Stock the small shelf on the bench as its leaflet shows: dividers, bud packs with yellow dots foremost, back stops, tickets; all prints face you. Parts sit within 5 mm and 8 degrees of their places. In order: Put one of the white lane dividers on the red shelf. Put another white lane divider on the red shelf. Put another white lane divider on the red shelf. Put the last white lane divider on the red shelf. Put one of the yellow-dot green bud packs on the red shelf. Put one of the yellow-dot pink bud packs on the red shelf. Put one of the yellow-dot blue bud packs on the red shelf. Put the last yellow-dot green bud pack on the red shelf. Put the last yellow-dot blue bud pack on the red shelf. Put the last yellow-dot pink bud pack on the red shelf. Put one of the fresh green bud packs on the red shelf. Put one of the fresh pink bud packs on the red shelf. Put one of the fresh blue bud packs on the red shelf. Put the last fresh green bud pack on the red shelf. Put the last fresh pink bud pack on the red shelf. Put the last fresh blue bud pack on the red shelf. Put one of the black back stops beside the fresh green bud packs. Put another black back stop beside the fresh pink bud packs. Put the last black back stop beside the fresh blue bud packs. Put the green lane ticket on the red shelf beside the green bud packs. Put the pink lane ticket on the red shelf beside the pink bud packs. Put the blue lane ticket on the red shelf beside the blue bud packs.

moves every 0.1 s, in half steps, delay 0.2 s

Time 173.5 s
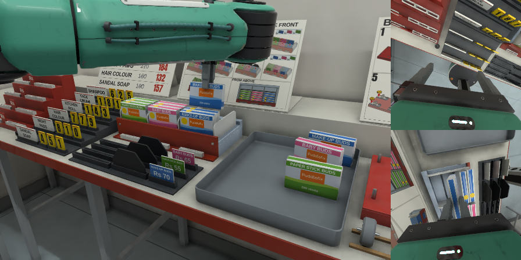C522 R507558471489598483448480417018e522509387 L355534499500600499594500466110e274516475

hold
hold
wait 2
R501498496
hold
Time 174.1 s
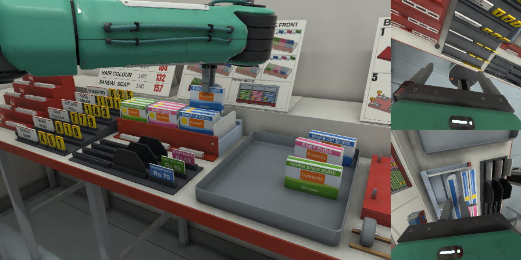C522 R507559471489598483448480417018e522510387 L355534499500600499594500466110e274516475

hold
hold
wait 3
R497512496
R497528496
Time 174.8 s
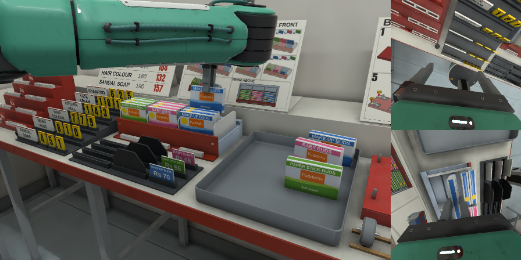C522 R507559471489598483448480417018e522510387 L355534499500600499594500466110e274516475

R497540494500502498500
R497544496
R497542494500500500500
R497534494
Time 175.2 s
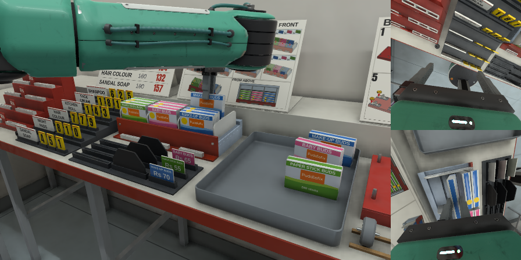C522 R507567471490598483447480417018e522513386 L355534499500600499594500466110e274516475

R496524493
R497514494
R497508496
R500508498
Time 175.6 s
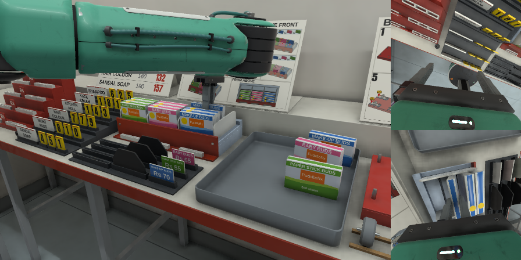C522 R506573470489598483448480417018e522515386 L355534499500600499594500466110e274516475

R500504498
hold
hold
R498498498500500500515
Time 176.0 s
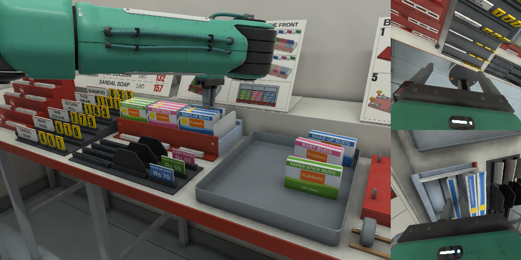C522 R506575470490598483448480417018e522516386 L355534499500600499594500466110e274516475

R498498498500500500509
hold
hold
R500490498
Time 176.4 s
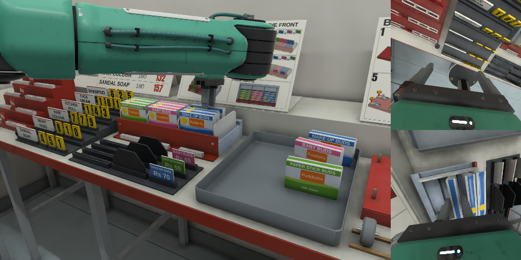C522 R506575470489598483448480417027e522516386 L355534499500600499594500466110e274516475

R502474502
R506462497
R509460486502500500500
R524470465504500497500
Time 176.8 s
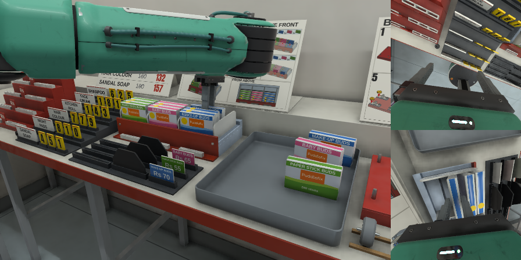C522 R507570470490598483448480417027e522514386 L355534499500600499594500466110e274516475

R541484439504500497500
R556496420504500497500
R560500411506500497500
R562498408506500497500
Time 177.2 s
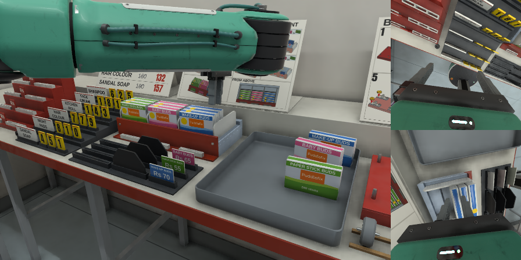C522 R515567459491599485447483417027e527512373 L355534499500600499594500466110e274516475

R562496408506500497500
R562498408506500497500
R563500408505500495500
R563498408505500495500
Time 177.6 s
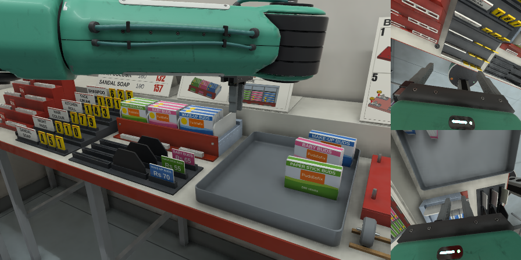C522 R528567440494599490447488416027e532510351 L356534499500600499594500466110e274516475

R563498408506500497500
R563496406506500497500
R561496406506500497500
R562498408505500495500
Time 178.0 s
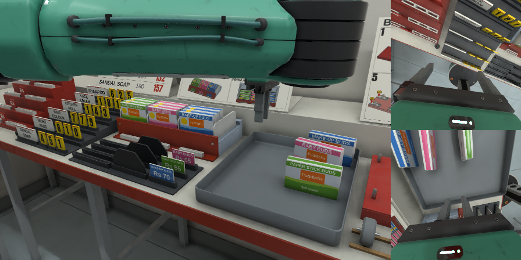C522 R542567420496600494447493415027e532506331 L356534499500600499594500466110e274516475

R560498411505500495500
R555498416506502497500
R549498427506502497500
R538502444504500497500
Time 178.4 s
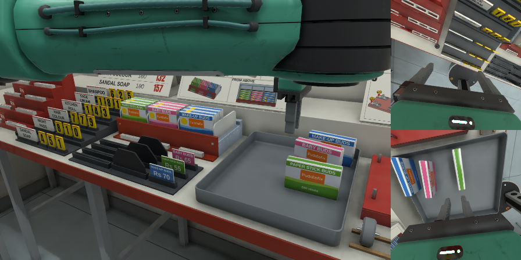C522 R555567402499600498446498416027e528501313 L356534498500600500594500466110e274516475

R523510463
R512530479
R505552493
R500556498
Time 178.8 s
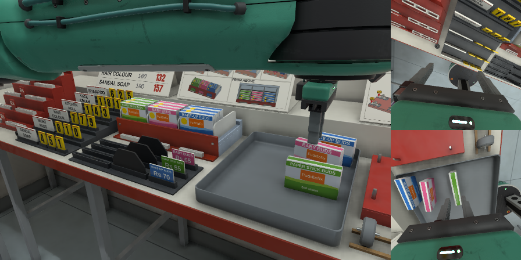C522 R562570393500600500446500416027e526499308 L356534499500600500594500466110e274516475

R498540498
R498520498
hold
hold
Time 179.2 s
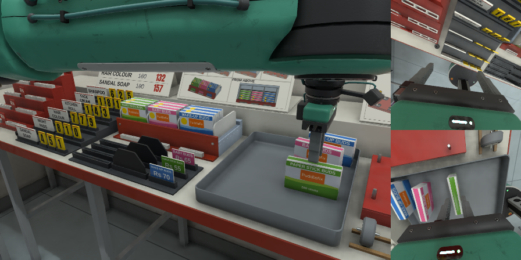C522 R562580393500600500446500416027e527500309 L356534499500600499594500466110e274516475

hold
hold
hold
R496496501
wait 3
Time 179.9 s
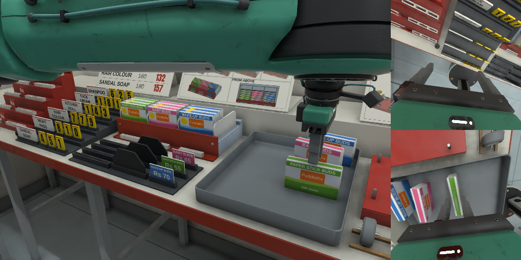C522 R562580393500600500446500416027e527500309 L356534499500600500594500466110e274516475

R498498498500500500511
hold
hold
hold
